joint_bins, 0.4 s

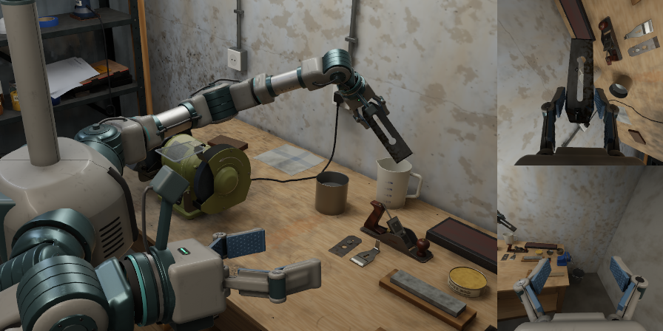R joints 30 71 41 110 -80 77 -16, 384 -471 691, 90 43 -7, 43 -87 25, 96. L joints 93 46 -68 64 -129 82 -68, 701 472 454, 57 35 -74, -78 -3 -62, 50. Torso joints 468. Base. Camera 333 -935 1028, 2 89 -45, 100 -2 0

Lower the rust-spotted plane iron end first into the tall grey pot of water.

128 126 129 126 128 130 125 255 129 127 128 129 127 129 129 107 128 128 128 128
